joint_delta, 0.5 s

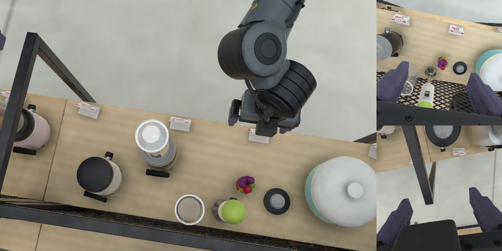R joints 149 0 147 65 84 73 -126, 532 -337 423, 0 0 -100, 0 -100 0, 94. L joints 136 7 -147 56 -84 63 118, 595 237 352, 0 0 -100, 0 100 0, 94. Torso joints 713. Base. Camera 784 119 1069, -22 -3 -98, -15 99 1

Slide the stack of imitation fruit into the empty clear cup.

R500499499500500500500500 L496500491501526499429480 B500502500
